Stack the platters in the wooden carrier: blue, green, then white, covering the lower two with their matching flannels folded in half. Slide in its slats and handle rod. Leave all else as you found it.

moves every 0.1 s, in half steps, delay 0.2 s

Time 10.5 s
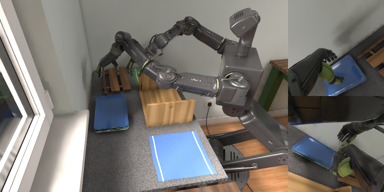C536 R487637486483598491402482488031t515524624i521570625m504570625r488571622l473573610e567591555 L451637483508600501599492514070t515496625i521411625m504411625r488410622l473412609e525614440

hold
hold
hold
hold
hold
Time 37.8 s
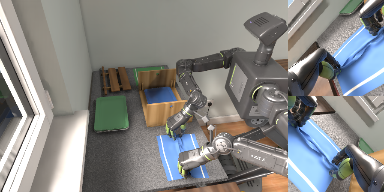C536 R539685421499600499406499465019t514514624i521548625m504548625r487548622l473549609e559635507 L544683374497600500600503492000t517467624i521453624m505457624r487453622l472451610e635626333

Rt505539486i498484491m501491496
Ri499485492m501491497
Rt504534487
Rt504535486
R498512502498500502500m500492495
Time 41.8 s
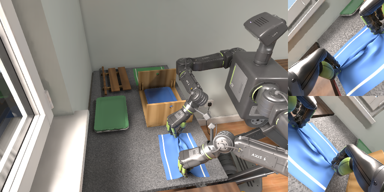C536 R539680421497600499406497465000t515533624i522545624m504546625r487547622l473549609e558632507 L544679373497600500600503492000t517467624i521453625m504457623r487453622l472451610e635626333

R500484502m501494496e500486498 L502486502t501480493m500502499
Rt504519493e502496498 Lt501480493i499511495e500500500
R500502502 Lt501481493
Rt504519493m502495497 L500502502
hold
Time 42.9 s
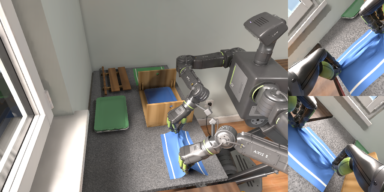C536 R539673422497600499406497465000t514533623i518544623m504546625r487547622l473549609e558628508 L544673374497600500600503492000t517468624i522454624m504458623r487453622l472451610e636626333

R504412510e508402506 L504412510e482496501
R504404510e516392507 L504404510
R504404510e522400507 L504402512
R502402512e526410507 L504402512
R502402512e532412507 L504402512
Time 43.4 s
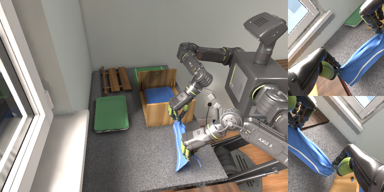C536 R539651423497600499407497465000t514533623i518544623m504546625r487547622l473549609e561603510 L545651376497600500600503492000t517468624i522454624m504458623r487453622l472451610e630625333

R504404512e538416507 L504406512
R503408514e538428507 L503410514
R501418526500500498500e523458515 L503420526500500498500
R500432540e507482528 L502432542
R498454560500500496500 L498452560500500496500
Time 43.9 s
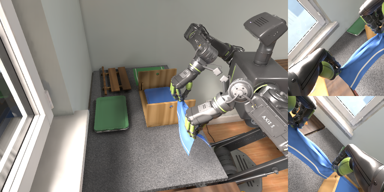C536 R540623427497600499407497464000t514533623i518544623m504546625r487547622l473549609e570583513 L546623380497600500600503492000t517468624i522454624m504458623r487453622l472451610e616618335

R497470576502500496500 L497470578
R494484592502498494500 L496484594500500496500e435458535
R492496604502498494500 L494496604500500494500e434452543
R490502610502498494500 L494502610500500494500
R492500608502498494500 L494502610500500494500
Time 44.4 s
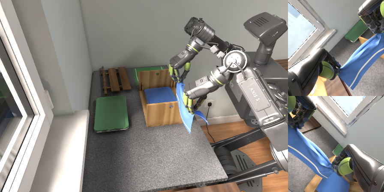C536 R539615449501600500407501464000t514533623i518544623m504546625r487547622l473549609e570584533 L545615402501600501600499492000t517468624i522454624m504458623r487453622l472451610e599607343

R492502608502498494500e520520591 L494502610502500494500
R492502608502498494500e525520587 L496502610502500494500
R492500606502498492500e527526581 L496502608500500494500
R492500606e531526575 L496502608500500496500
R492502606502500494500 L496502608502500496500
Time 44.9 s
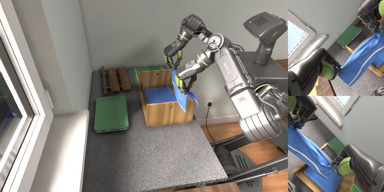C536 R536615476506600501408506462000t514533624i518544623m504546625r487547622l473549609e575590557 L543615429507600501599493492000t517468624i522455624m504458623r487453622l472451610e580596362

R494502604502498492500 L496502606502500494500
R494504602502498492500 L496506602502500494500
R496512596502498492500 L498514596502502494500
R501526576502500492500 L505528576502502492500e478496561
R508544552502500490500 L510544554502500490500e483506539
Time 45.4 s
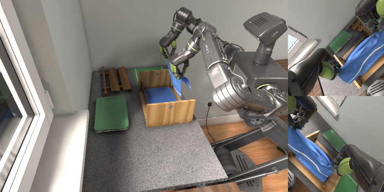C536 R534616508513599502409513461000t514533624i518544623m504546625r487547622l473549609e584599575 L541616461513599501599487491000t517468624i522455624m504458623r487453622l472451610e568589386

R515562529504500488500 L517562529504500488500
R521574515503500486500e515528523 L521576515503500486500
R522582507503500484500e513528520 L522582505503500486500
R524586503503500484500e507534516 L524584503503500486500
R520580501501500486500e504530512 L520580501503500486500
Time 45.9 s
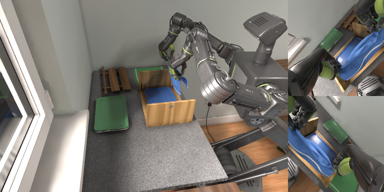C536 R538631517524597504411523461000t514533624i518544623m504546625r487547622l473549609e589607582 L545631470524597503597476491000t517468624i522455624m504458623r487453622l472451610e563596391

R510574500502500490500 L510576500502500488500
R494564498502500494500 L494564496
R478556497 L478556495500500498500
R466552493 L466550493
R460548492500500502500 L460546494
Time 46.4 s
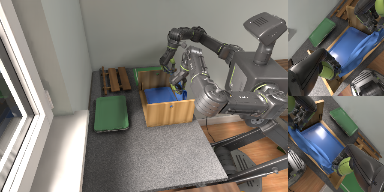C536 R540651517534594506414533462000t514533624i518544623m504546625r487547622l473549609e588614583 L548651470533594505594467491000t517468624i522455624m504458623r487453622l472451610e559607389

R458546492 L458544492500500502500
R456544494500500504500 L456546492500500504500
R458544492 L456546492
R458544492 L458546492500500504500e498518498
R458544492498500504500 L458544494
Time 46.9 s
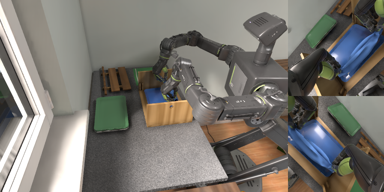C536 R527665515532594506413532461000t514533624i518544623m504546625r487547622l473549609e581620579 L535665468532594504594468491000t517468624i522455624m504458623r487453622l472451610e558615388

R460544494 L460542494500498504500
R466538495500500506500e485508485 L466536493500498504500
R472528495500500506500 L472528495500500506500
R478520495498500508500 L476524497500500508500
R480520495498500508500 L480518497498500508500
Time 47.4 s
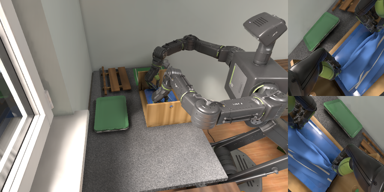C536 R517675513530595505413529461000t514533624i518544623m504546625r487547622l473549609e577623574 L525675467530595504595470491000t517468624i522455624m504458623r487453622l472451610e558621389

L490512496
R498504500 L498506498500500502500
hold
R502502500
hold
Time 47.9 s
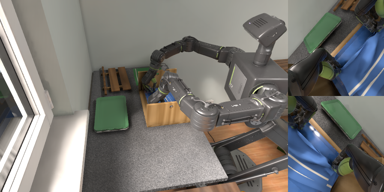C536 R513678513526596504412526461000t514533624i518544623m504546625r487547622l473549609e576625573 L521678466526597504596475491000t517468624i522455624m504458623r487453622l472451610e557622389

R502502500500500502500
L504500498
hold
R502500498 L502500498
hold
hold
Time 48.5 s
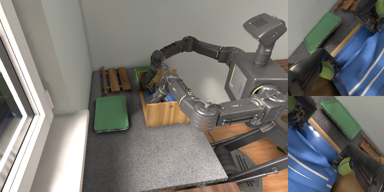C536 R513678513525597504411525461000t514533624i518544623m504546625r487547622l473549609e576625573 L521678466526597504596475491000t517468624i522455624m504458623r487453622l472451610e557622389

hold
R502500500500500502500t503517494i502494497m500497497r500502500l499502501 L502500498500500502500t500483494i498507497m500498500r500498500l500498500
R500500500498500504500t502507498i502505501m500508500r499511501l497510502 L500500498500500504500t499493498i499495501m499488502r500493500l499493501
R494498498498500508500t501495501i502521503m500519501r500516501l499518501 L496498498498500508500t498505500i499482502m499481503r499482501l499482501
R490496496498500512500t500489502i500522502m500522501r500516500l501517500 L490496498498500512500t499509501i500478502m500479502r500482500l500477500
R482494495499500516500t500487501m500516500r501509499l501511499 L480494497499500516500t499511502i499480500m501487500l501485499
R474490495497500516500t500493500i500509499r501509499l501507499 L472490495497500518500t500506501i499489499m501490500r501491499l501493499
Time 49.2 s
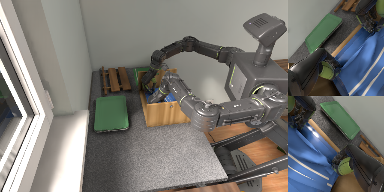C536 R512678512521598503410521461011t515532624i521557626m504559626r487560622l471562610e577625574 L520677465521598503597479491009t516468623i522445626m503443625r487441622l471438611e558622388

R468482495497500516500t500498500l501505499 L468482493497500516500t500502500
R468474495499500514500r500504500 L470474495499500514500
R474462493498500512500i500501500l500501500 L474464495498500512500
R482456495498500512500 L480456497498500510500
R488456498498500510500 L488456498498500510500
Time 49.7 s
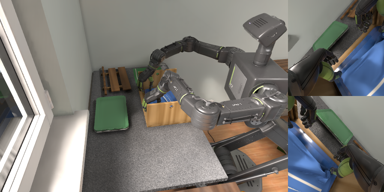C536 R503673511508600501409507460033t515523625i521570625m504571625r488571621l473573609e576624573 L511672464507600501599493492032t515476624i521430625m504430625r488429621l472427610e558619389

R494460498498500508500 L494460498500500510500
R498476498 L498478498500500506500
R500494500500500502500 Le502488500
hold
hold
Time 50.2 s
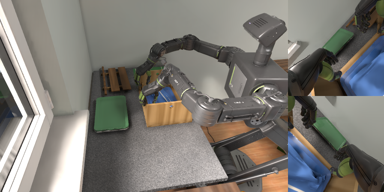C536 R500663510501600500408500460033t515523625i521570625m504571625r488571621l472573609e576622573 L508663463500600500600500492032t515477624i521429625m504430625r488429621l472427610e558615389

hold
hold
R504502498
R504502496
hold
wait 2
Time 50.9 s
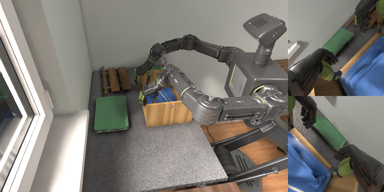C536 R500663510500600500408500460033t515523625i521570625m504571625r488571621l472573609e576622573 L508663464500600500600500492032t515477624i521429625m504430625r488429621l472427610e558614389

R506496494 L494480488500498500500t500511500i500489500m500488500r500489500l500489500
R511492486498500502500 L483456475500494500500t500519500i500481500m500483500r500485501l500483499
R515488471496500504500e500486498 L472436461500490498500m500483500r500485500
R518484457496500504500e494482490 L466426451500486498500r500491500
R522474437496500504500e485486481 L462424443500484498500
R521468419496502506500 L462434441502484498500
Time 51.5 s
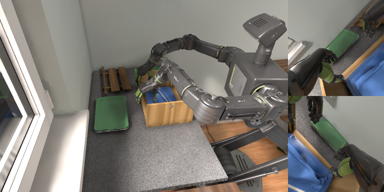C536 R502661506499600498408498460033t515523625i521570625m504571625r488571621l472573609e575620572 L503653457501600500600499497067t515494625i521412625m504412626r488413622l472411609e560609387

R520466407496502506500 L464448441502484498500
R518466401496500504500 L468464445500484498500
R518466399496500504500 L472476449500484498500
R516466399496500506500e469472435 L476484451500486498500
R516468399496500506500e473470433 L478492451500486498500
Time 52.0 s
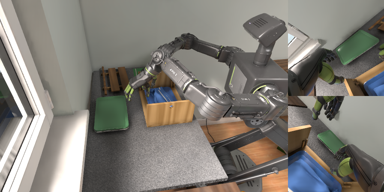C536 R507652482494600494408492461033t515523625i521570625m504571625r488571621l472573609e567615559 L493638442504600501599496513070t515496624i521411625m504410626r488411622l473410609e562604385

R514468399496500504500e475474425 L480496453500488498500
R514470399496500504500e477478419 L480500453500488498500
R514472399496500504500e481480415 L480502451500486500500
R514474397496500504500e487480414 L480502449500486500500
R514478397496500506500e493482412 L482504447500488498500
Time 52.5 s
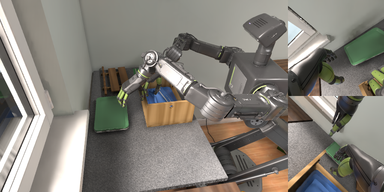C536 R511642451490599490408487462033t515523625i521570625m504571625r488571621l472573609e561608537 L486636427506600502596494527070t515496624i521411625m504410626r488411622l473410609e563604383

R516480401494500506500 L482502445500488498500
R516484409 L482500445500488498500
R513486429496500504500e507478434 L486498455500490500500
R510492450e512472455 L491500468500492500500
R505496478e507482478 L495500486
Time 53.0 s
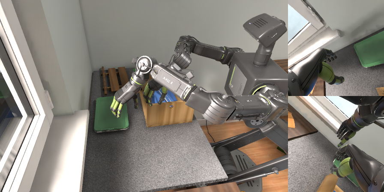C536 R514637427487598487409483462033t515523625i521570625m504571625r488571621l472573609e561603515 L481636413507600503593492536070t515496624i521411625m504410626r488411622l473410609e564605381

hold
hold
R502502502
hold
hold
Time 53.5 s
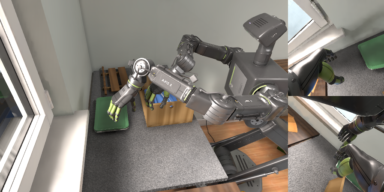C536 R515636422486598486409482463033t515523625i521570625m504571625r488571621l472573609e562601512 L480637410508600503592492539070t515496624i521411625m504410626r488411622l473410609e564605381

hold
R502500504 L502498502
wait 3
B502499495
B509495482
B517489464
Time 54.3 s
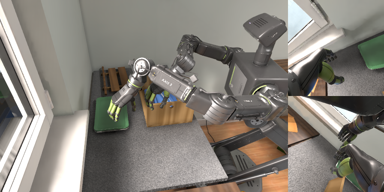C536 R515636422486598486409482463033t515523625i521570625m504571625r488571621l472573609e562601513 L480636410507600503592492539070t515496624i521411625m504410626r488411622l473410609e563605381

B524484449
B528482442
B527482442
B523485450
B517490464
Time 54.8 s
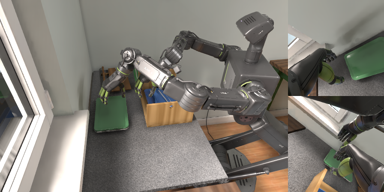C536 R496637457484598489404482481033t515523625i521570625m504571625r488571621l472573609e560601536 L459637452508600502597492521070t515496624i521411625m504410626r488411622l473410609e537605407

B508495483
L505500494
hold
hold
hold
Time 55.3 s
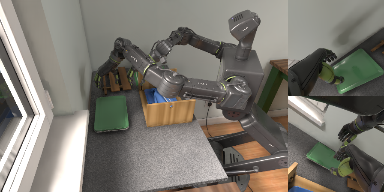C536 R493636469483598490403481487033t515523625i521570625m504571625r488571621l472573609e560601545 L455636466508600501599492514070t515496624i521411625m504410626r488411622l473410609e529605417

hold
hold
hold
hold
hold
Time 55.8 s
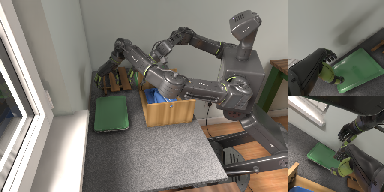C536 R492636469483598490403482487033t515523625i521570625m504571625r488571621l472573609e560601545 L455636466508600501599492514070t515496624i521411625m504410626r488411622l473410609e529605417

R494516500 L493516504
R484536501 L483536505
R471556500 L471556509
R463566501 L463568509
R461572501 L461574508
R461574501e490540482 L459576504
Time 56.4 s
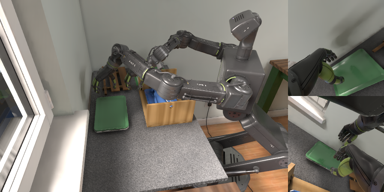C536 R485649469483598491403482487033t515523625i521570625m504571625r488571621l472573609e558608543 L448649468509600501599491514070t515496624i521411625m504410626r488411622l473410609e527611421

R462572499499502502500e492544480 L462572499
R465564500e492556481 L465566496
R475548501e493550483 L475550493
R484532503 L483532493
R494516500 L493514496
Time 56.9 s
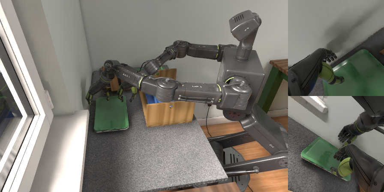C536 R475666469483598490402482488033t515523625i521570625m504571625r488571621l472573609e555621537 L438667467509600501599491514070t515496624i521411625m504410626r488411622l473410609e525620430

L500504500
hold
hold
R502522501 L502524499
R502544501 L502546499
